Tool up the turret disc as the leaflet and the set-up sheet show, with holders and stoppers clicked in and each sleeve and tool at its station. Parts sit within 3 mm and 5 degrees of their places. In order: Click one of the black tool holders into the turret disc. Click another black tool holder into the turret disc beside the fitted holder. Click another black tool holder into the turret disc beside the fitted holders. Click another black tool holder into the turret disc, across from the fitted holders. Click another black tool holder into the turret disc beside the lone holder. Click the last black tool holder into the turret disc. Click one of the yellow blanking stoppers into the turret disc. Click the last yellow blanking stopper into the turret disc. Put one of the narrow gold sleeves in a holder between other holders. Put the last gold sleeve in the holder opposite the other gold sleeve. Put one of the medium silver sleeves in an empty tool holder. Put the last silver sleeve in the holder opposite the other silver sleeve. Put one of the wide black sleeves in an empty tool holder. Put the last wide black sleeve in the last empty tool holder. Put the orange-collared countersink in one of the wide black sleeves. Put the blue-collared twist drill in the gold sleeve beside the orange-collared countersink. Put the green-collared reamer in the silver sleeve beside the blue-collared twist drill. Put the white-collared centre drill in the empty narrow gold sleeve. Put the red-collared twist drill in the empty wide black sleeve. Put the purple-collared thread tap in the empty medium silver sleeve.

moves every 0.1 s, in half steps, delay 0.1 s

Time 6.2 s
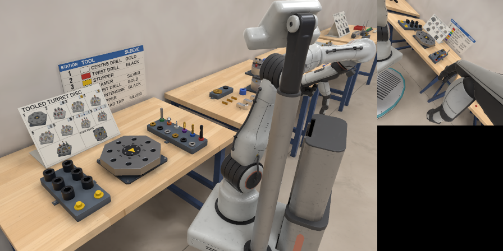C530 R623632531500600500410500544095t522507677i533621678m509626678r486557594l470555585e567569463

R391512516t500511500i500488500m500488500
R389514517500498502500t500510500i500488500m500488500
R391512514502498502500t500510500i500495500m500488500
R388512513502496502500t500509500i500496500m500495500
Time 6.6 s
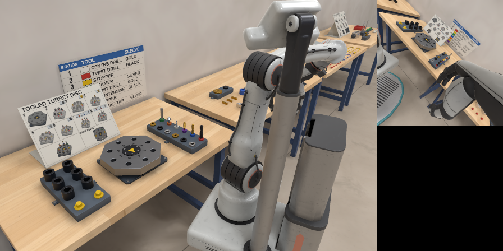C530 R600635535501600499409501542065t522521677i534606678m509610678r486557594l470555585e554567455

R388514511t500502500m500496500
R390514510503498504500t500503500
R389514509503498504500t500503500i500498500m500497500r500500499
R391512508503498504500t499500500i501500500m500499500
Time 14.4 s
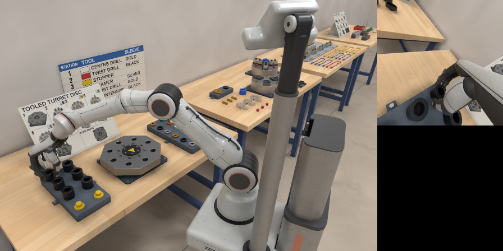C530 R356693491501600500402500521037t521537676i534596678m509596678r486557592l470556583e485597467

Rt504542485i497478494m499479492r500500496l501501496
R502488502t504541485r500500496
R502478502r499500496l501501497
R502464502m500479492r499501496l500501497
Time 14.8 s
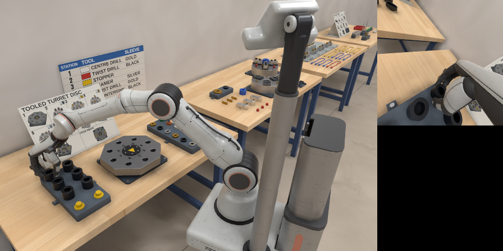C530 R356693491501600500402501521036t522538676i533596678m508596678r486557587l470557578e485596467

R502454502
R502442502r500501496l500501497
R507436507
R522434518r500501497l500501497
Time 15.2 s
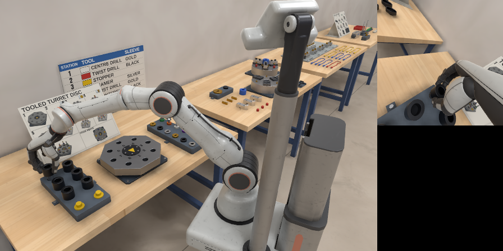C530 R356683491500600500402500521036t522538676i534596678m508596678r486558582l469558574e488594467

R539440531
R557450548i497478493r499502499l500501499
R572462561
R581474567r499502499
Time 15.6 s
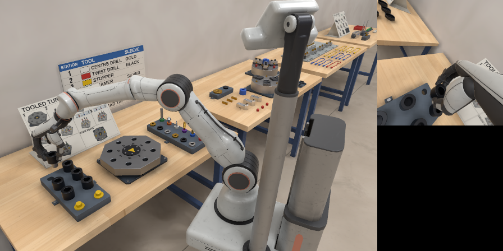C530 R365672500500600500402500521036t522538676i534596678m508596678r486559580l469559572e497586469

R584484569
R584490570
R582492569
R584492569
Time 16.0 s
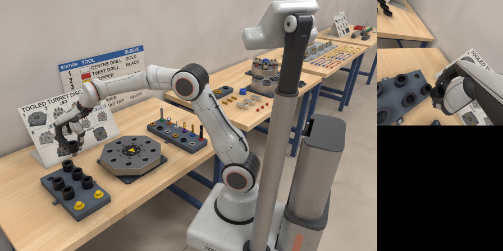C530 R383669515499600500402499521036t522538676i534596678m508596678r485560580l469560572e509579471

R584492569
R582492569
R582494569
R584494570
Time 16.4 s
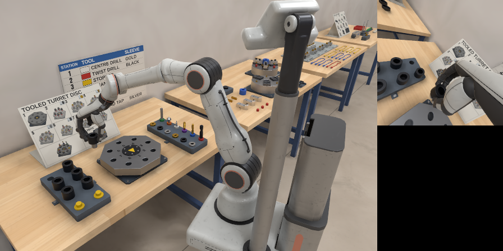C530 R400668530499600500402499521036t522538676i534596678m508596678r485560580l469560572e518575474

R584492569
R583492567
R584492569
R576494564
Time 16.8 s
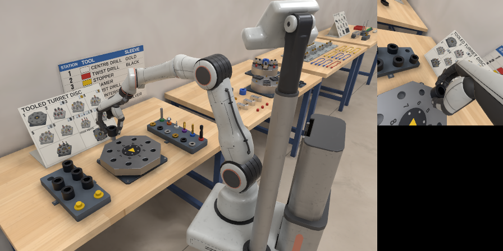C530 R418668545499600501402499521036t522538676i534596678m508596678r485560580l469560572e525574476

R571498559
R559504547
R547510537500500498500t503541485
R529516521
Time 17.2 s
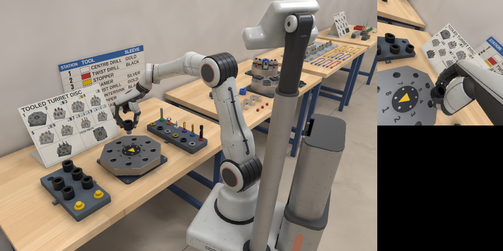C530 R432669557500600500402500521036t522538676i534596678m508596678r485560580l469560572e528574479

R512514510
R504506501
hold
hold
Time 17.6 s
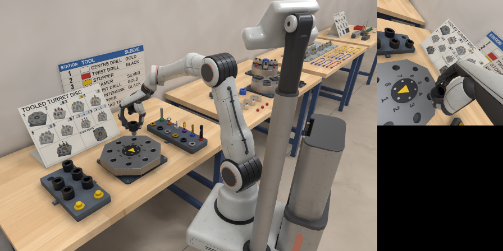C530 R435672560500600500402500521036t521538676i534596678m508596678r485560580l469560572e528574480

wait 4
R502494498
hold
hold
R500496498
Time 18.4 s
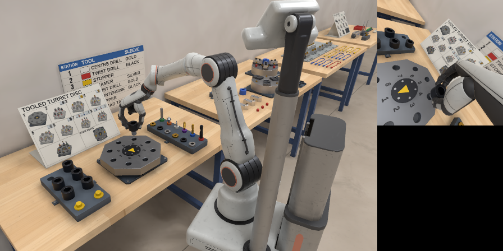C530 R435671559500600500402500521036t521538676i534596678m508596678r485560580l469560572e528574480

hold
R502498498
R500510500
R496522503
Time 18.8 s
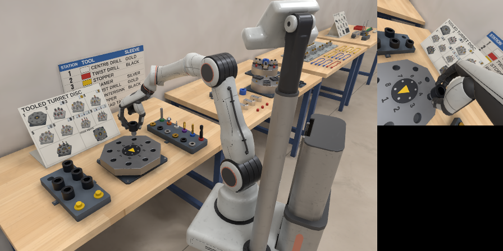C530 R435673560500600500402500521036t521538676i534596678m508596678r485560580l469560572e527574481

R496526503
R500518500
R502514498
R502514498
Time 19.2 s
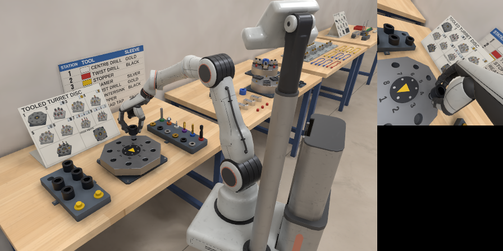C530 R434678560501600500402501521036t521538676i534596678m508596678r485560580l469560572e526576483

R502518498
R502522500
R502526498
R502524498
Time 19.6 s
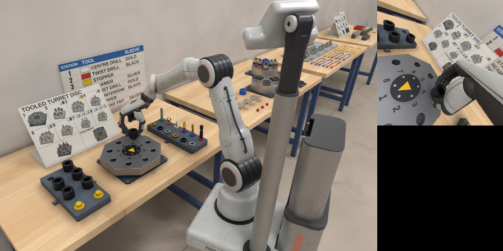C530 R434684560501600500402501521036t521538676i534596678m508596678r485560580l469560572e525577484

R502514498
hold
hold
R502510498
R502520498
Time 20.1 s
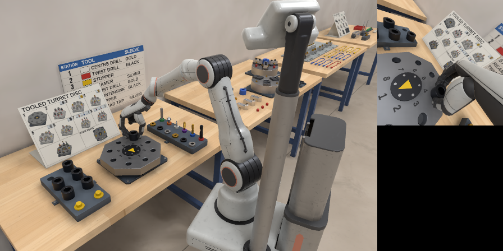C530 R434686560500600500402500521036t521538676i534595678m508596678r485560580l469560572e524577485

R502528498
R502536498t505542484
R502534498
R504530497
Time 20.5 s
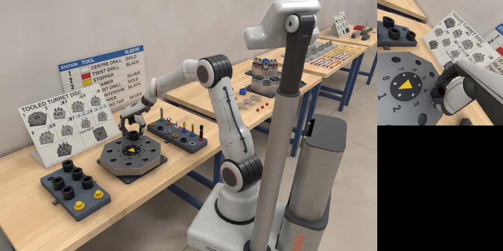C530 R434687560499600501402499521036t521537676i533594677m508594676r485560580l469560572e524577485

R504518497
R504504497
R504492497
R502484498
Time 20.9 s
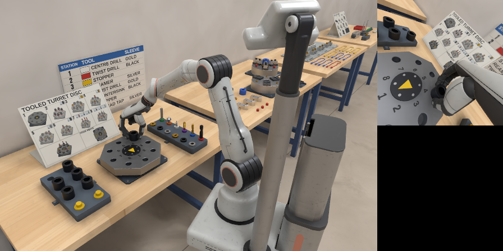C530 R434686560500600501402500521036t521537676i534594677m508595677r485560580l469560572e524577485

R502484498
hold
hold
R502488498t502522494i499490497m500490496
Rt500499500i500499500m500499500
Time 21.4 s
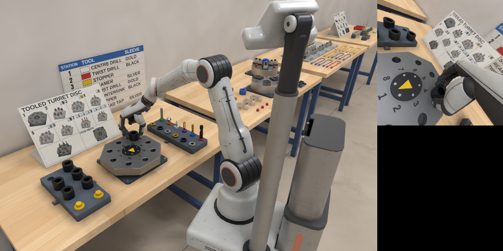C530 R434686560500600500402500521036t521537676i534595677m508595677r485560580l469560572e524577485

R502490498i500501500m500501500
Rt500499500i500501500m500501500
R502486500t500499500i500502500m500501500
R502478498t500498500i500502500m500502500
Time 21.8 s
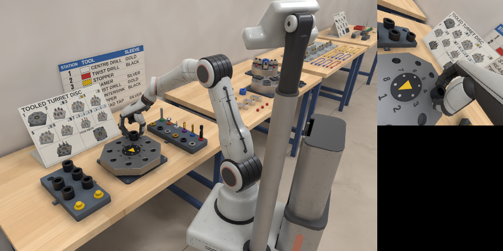C530 R434684560500600500402500521041t521534676i534597678m508598678r485560580l469560572e525577484

R494466493t500491500i499508500m500508500r500500504l501497503
R485460485t500493500m501507500r500498505l500498504
R467460470t501496500i500504500m501504500r500497510l501497508
R450466455t501500500m501500500l501500505
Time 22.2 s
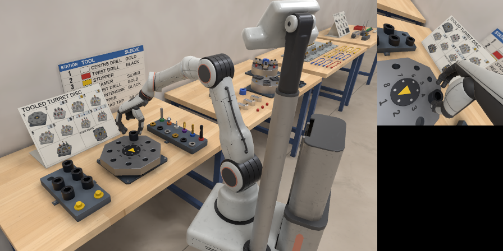C530 R430677557500600500402500521056t521527676i533604678m509605678r485558586l469557577e525575481

R433480444r500500505l501500503
R426490438t500501500r500500503l501500502
R423496434r500500503l500500502
R423498432l500500502
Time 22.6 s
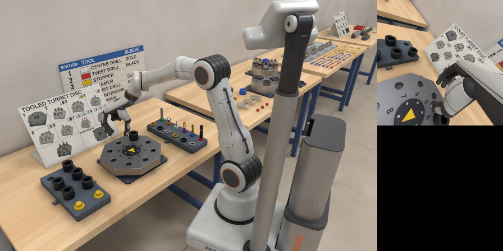C530 R414674544501600500402501521054t521528676i534604678m509605678r486557592l469556582e520576478

R423500432r500500502l500500502
R424500436
R425500436l501499501
R423500434l501499501
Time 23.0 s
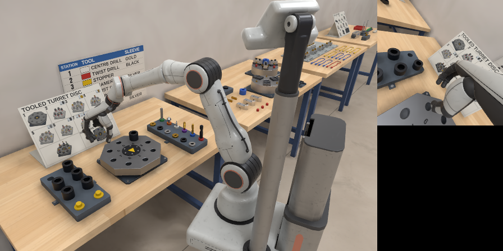C530 R397674529501600500402501521054t521528676i534604678m509605678r486557594l469556584e513578475

R423502434
R425502436
R426502438
R433504442
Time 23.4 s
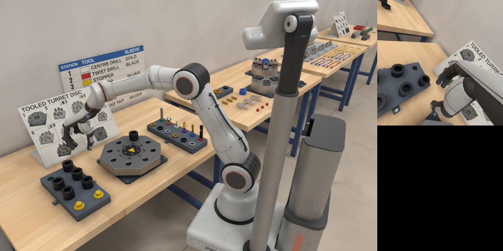C530 R380675515501600500402501521054t521528676i534604678m509605678r486557594l470555584e503583473

R448510454
R463516467
R478518482
R493514493
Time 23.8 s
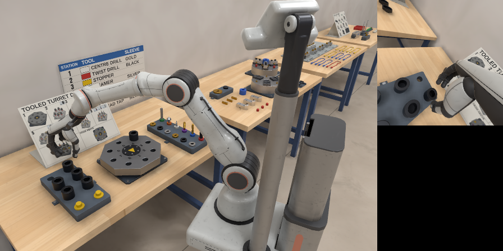C530 R370679507501600500402501521054t521528676i534604678m509605678r486557594l470555584e497587471

R500506498
hold
R502498502
hold
hold
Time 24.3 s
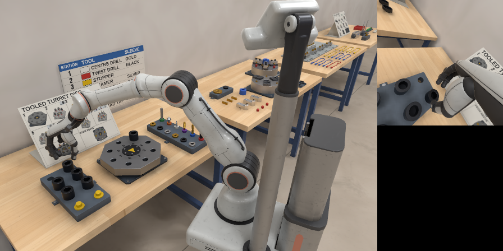C530 R370680506500600500402500521054t521528676i534604678m509605678r486557594l470555584e496587471

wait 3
R504498501
hold
R502498502
hold
R502498502
R502500502
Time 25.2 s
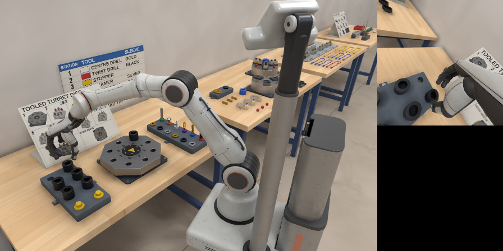C530 R370680507500600500402500521054t521528676i534604678m509605678r486557594l470555584e496587471

R500518502
R500536502
R502548500
R502544500
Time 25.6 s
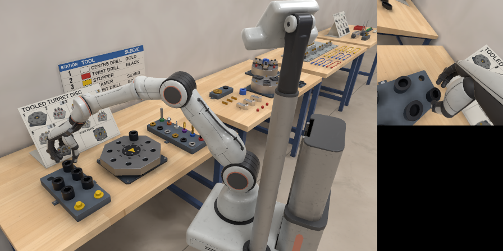C530 R369687507501600500402501521054t521528676i534604678m509605678r486557594l470555584e494589472

R502538500
R502528500
R502512502
hold
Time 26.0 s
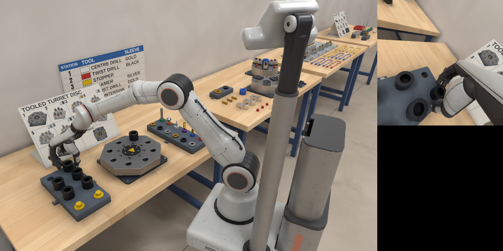C530 R369693507501600500402501521054t521528676i534604678m509605678r486557594l470555584e493591473

hold
R504498499
hold
R502498500t500502500i500498500m500497500
Rt500508500i500492500m500492500
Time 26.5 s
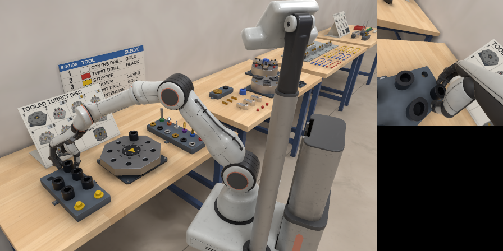C530 R370693507500600500402500521054t521528676i534604678m509604678r486557594l470555584e493590473

Rt500511500i500489500m500488500
Rt500511500i500489500m500488500
Rt500499500i499500500m500500499
Rt501515496i499494498m499494497r500500498l500500499
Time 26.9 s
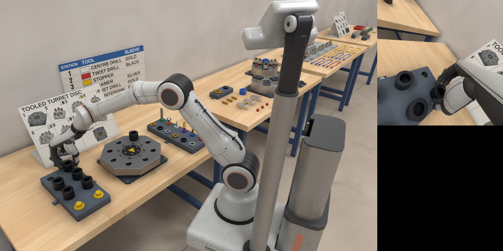C530 R369693507500600500402500521040t521534677i534596679m509596679r486557594l470555584e493590473

Rt503532490i498486496m499486494r500500496l501500496
Rt504543485i497479494m499480492r500500496l501501496
R502496500t504541485r500500496l501501496
R502488500t504543484i497478493m499478491r500500496l501501496
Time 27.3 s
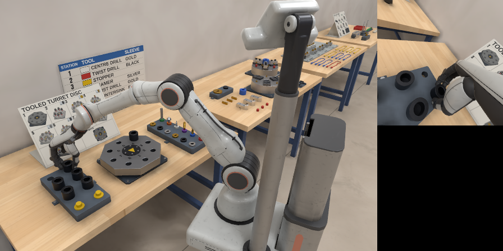C530 R370694507500600500402500521036t521538676i533595678m508595677r486557590l470556580e493590473

R500478502m500478492r500501496
R500462502i497477493r500501496l500501497
R502452502r500501496l500501497
R507442505
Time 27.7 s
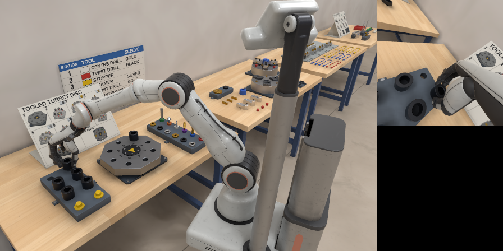C530 R370688507500600500402500521036t521538676i534595678m509596678r486558584l470558576e495589472

R513442514m499478491r500501496l500501497
R531450530
R550462547
R568470562r499502498l500501499
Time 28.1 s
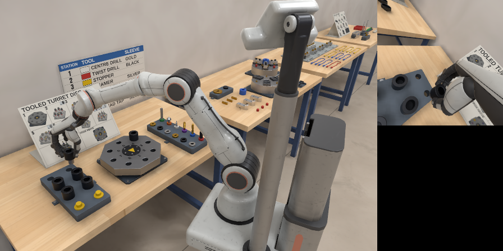C530 R376678513500600500402500521036t521538676i534595678m509596678r486559581l469559573e501584473

R576476570
R579480574
R581482575
R580482573
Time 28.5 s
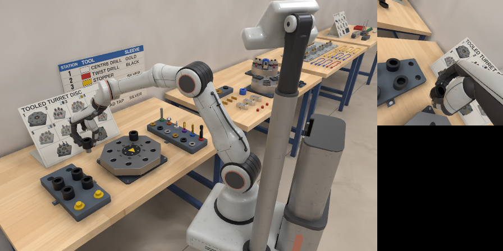C530 R392674529499600500402499521036t521538676i534595678m509596678r485560580l469560572e510580476

R581482575
R578484572
R573488567
R563496556
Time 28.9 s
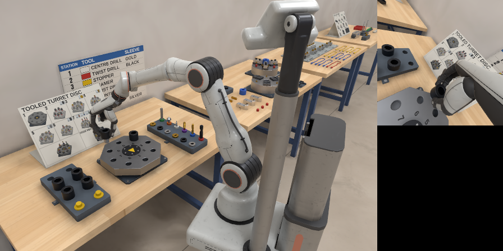C530 R409671545499600500402499521036t521538676i534595678m509596678r485560580l469560572e518577479

R546504544
R528510525
R515512511
R504506501
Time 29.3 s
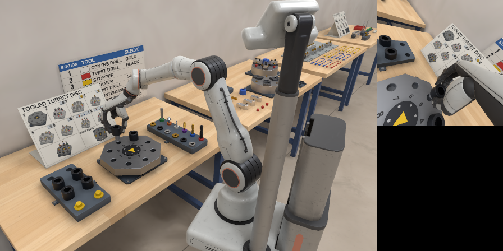C530 R416674552500600500402500521036t521538676i534595678m509596678r485560580l469560572e520577482

hold
hold
hold
hold
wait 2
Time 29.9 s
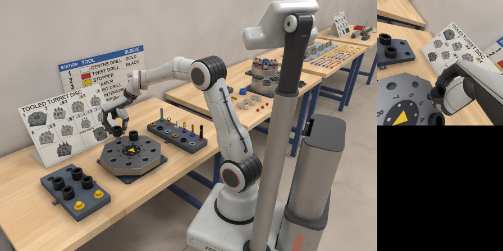C530 R416675552500600500402500521036t521538676i534595678m509596678r485560580l469560572e519578482

R502496498
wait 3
R502508498
R504520497
R504522497
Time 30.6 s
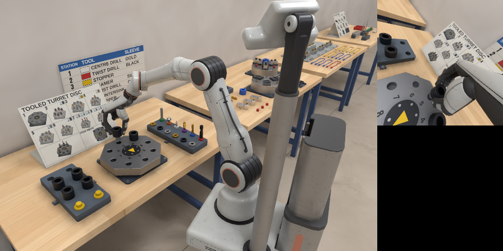C530 R416677552501600500402501521036t521538676i534595678m509596678r485560580l469560572e519578482

R504516499
R502516500
R502522498
R502528498t505542485r500501500
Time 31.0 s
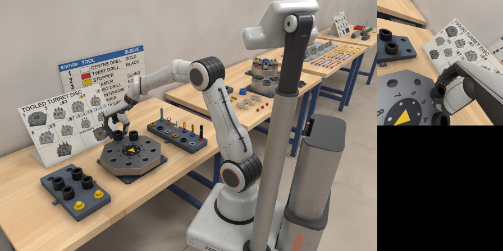C530 R416682552500600500402500521036t521538676i534595678m509596678r485560580l469560572e518579483

R502524498
R502514498
hold
hold
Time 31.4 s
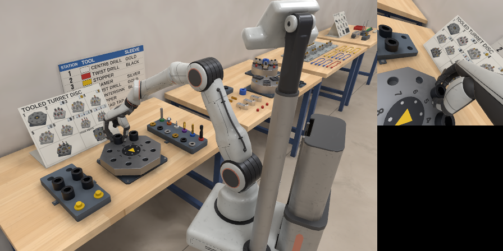C530 R416686552500600500402500521036t521537676i534595678m509595678r486561580l469560572e517579484

R502510498
R502520500
R502528498
R504534497
R504534497
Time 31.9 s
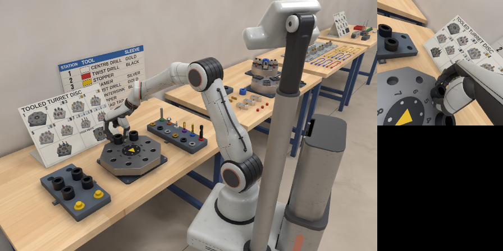C530 R416686552499600501402499521036t521537676i534594678m509595677r486561580l469560572e517580484

R504530497
R504518497
R504506497
R504494497
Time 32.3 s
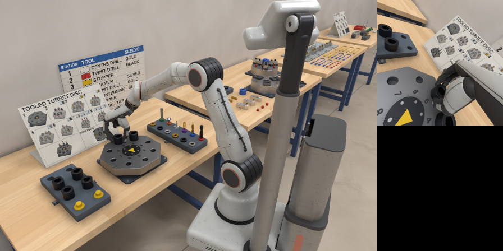C530 R416686552500600500402500521036t521537676i534594678m509595677r486561580l469560572e517580484

R504486497
R504484497
hold
hold
R502490498t502522494i498489497m500489496
